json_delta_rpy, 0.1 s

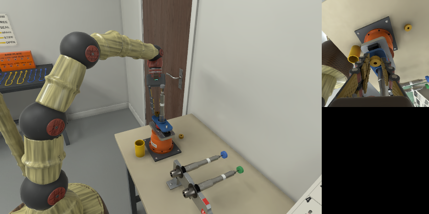R 553 172 1018, -17 -37 -91, 89 -45 2, 26. Camera 130 -501 1506, 47 72 -51, 84 -54 2

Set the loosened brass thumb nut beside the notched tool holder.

{"arm": {"position": {"x": -1.6, "y": 0.7, "z": 0.1}, "rotation": {"roll": 0.0, "pitch": -0.1, "yaw": 10.6}, "grip": 0.12}}
